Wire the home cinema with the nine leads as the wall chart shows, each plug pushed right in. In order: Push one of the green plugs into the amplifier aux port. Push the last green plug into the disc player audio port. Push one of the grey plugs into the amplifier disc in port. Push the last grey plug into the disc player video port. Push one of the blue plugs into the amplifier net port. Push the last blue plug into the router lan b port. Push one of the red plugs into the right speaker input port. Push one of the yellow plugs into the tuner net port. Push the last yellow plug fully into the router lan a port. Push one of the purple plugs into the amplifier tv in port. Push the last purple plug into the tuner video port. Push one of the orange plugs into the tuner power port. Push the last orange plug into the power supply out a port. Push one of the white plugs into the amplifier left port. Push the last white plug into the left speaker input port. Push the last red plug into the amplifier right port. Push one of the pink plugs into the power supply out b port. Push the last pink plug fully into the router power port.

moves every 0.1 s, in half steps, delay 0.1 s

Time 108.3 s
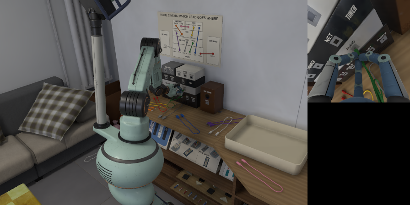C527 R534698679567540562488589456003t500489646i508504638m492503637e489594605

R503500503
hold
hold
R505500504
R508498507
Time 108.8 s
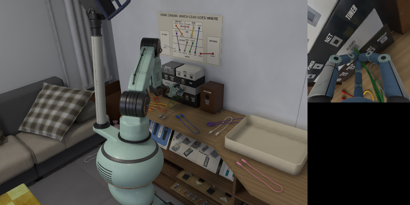C527 R534698680567540562488589456003t500489646i508504638m492503637e489594605

R509498510
R509498510
R511498511
R513498512
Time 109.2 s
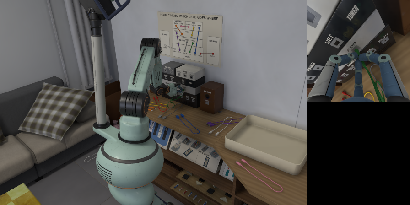C527 R535698681567540562488589456003t500490645i508504637m492504637e489594605

R513498512
R511500511
hold
hold
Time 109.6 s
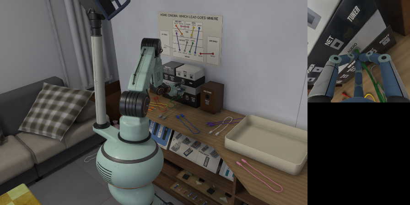C527 R536698681567540562488589456003t500490645i508504637m492504637e490594605

Rt500476500i485492488m514492488
R506498507t500487497i478488479m522488479
R496490498t500500493i472485470m527485471
R484478487m527487472
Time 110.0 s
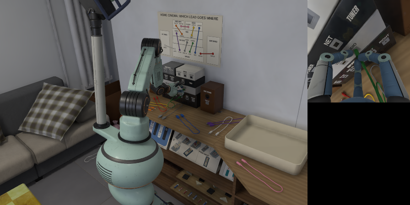C527 R536698681567540562487589456011t500476644i508501636m492501635e490595605

R463470470504508506500t500507496i472489472
R443466453508518512500t500500496i473490474m528490474
R434476445511528520500t500488500i515512498m488514496
R438492447514536525500t500499494i513515500m487515500
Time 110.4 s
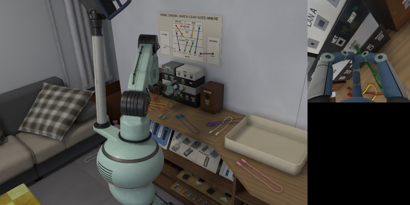C527 R526693673570543556475589463006t500480638i505496631m495496631e483587602

R450506458515542528500m488514501
R457510463515544528500m494505502
R459512464515544528500i502502501
R462512467515544526500
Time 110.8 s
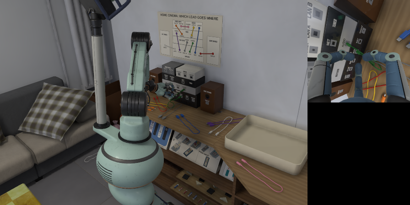C527 R517694665575551542452586482022t500481633i516509632m483509633e476584601

R465512469517546526500
R468512472518546525500
R471510475516544524500
R472510478516546524500
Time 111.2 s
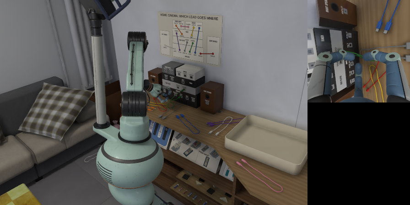C527 R510697658576561524436576512022t500481633i517510633m483509633e471583601

R475510481517546522500
R478510485515546521500
R484508487516544519500
R486508488516546519500
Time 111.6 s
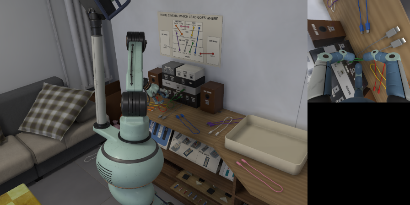C527 R504700653570572505435559547022t500481633i517510633m483509633e470583601

R487510490516546519500
R489510491516546519500
R490508492516546519500
R492508493513548521500
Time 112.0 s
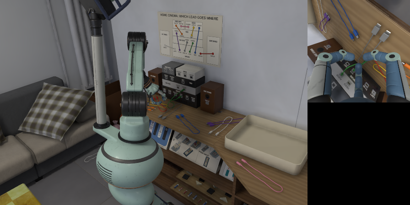C527 R501702651558581493449543574022t500481633i517510633m483509633e472584601

R493508495514548519500
R495508496512548518500
R497508497512548518500
R499508497512546518500
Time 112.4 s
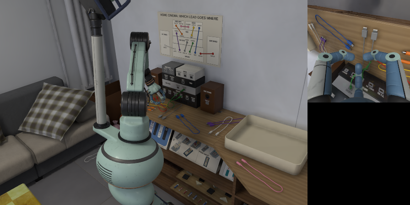C527 R500704649544588483471531591022t500481633i517510633m483509633e475584601

R501508498510548517500
R500508500510548517500
R500510500510548519500
R500510500508548518500
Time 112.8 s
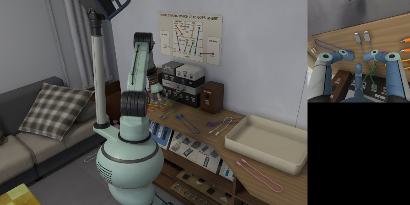C527 R499706649523595478507521598022t500481633i517510633m483509633e482585601

R500512500506548517500
R500514500506548517500
R502516501506548517500
R501516498504546517500
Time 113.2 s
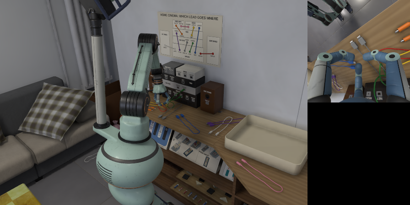C527 R498708649505597477535520592022t500481633i517510633m483509633e486587601

R501518498502542516500
R500522500501536513500
R500528500503528510500
R500534500501522507500
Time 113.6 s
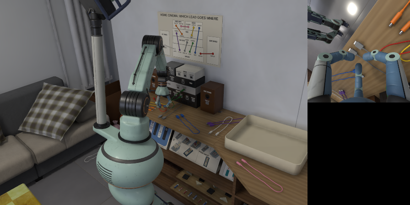C527 R498714649487597481560523577022t500481633i517510633m483509633e493591602

R500534500500512504500
R502530501
R501518498
R500506500
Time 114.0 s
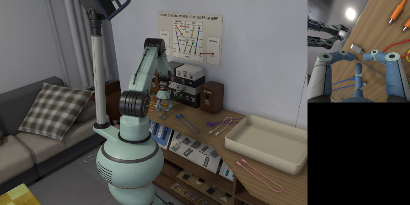C527 R498720649484597481563525573022t500481633i517510633m483509633e494595603

R500500500
hold
Rt500487505
Rt500476509
Rt500476508
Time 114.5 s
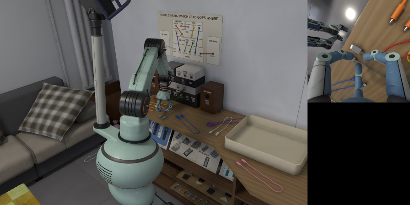C527 R498720649484597482563524573027t500474636i517510633m483509633e494595604

Rt500482504
hold
hold
Rt500499500
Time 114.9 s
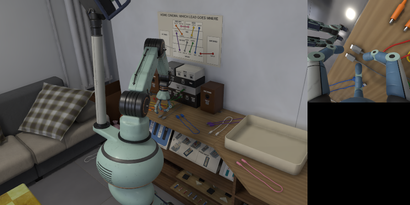C527 R498720649484597482563524573042t500452642i517510633m483509633e494595604

Rt500501499
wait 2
R496514498500498500500t500501499
R493528495500494500500
R493534495500494500500
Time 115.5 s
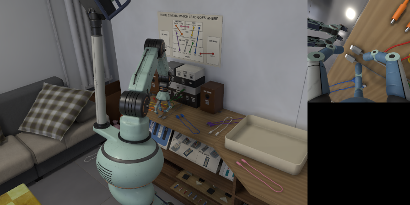C527 R497722649485597481562524574041t500453641i517510633m483509633e494596604

R496532498500496500500
R498526499
R498518499
R500510500
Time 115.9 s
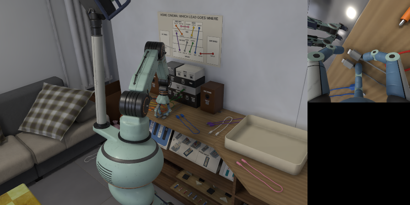C527 R497728648485597481560524576041t500453640i517510633m483509633e494600606

hold
R500500500
hold
Ri493496502m507496502
hold
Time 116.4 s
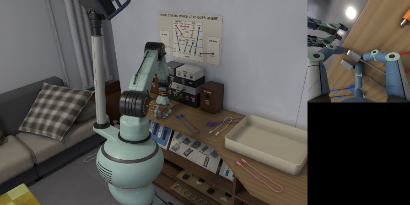C527 R497729648485597481560524576039t500453640i516509633m484509634e494601607

Ri493496501m508496501
Ri491495498m509495498
Ri490494496m510495496
Ri490494496m510494495
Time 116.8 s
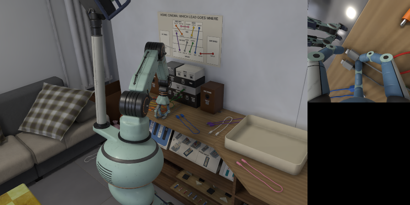C527 R497729648485597481560524576027t500453640i509504635m492504635e494601607

Ri489495494m511495493
Rt500499501i489497494m511497494
Ri490499494m511499494
Rt500499501
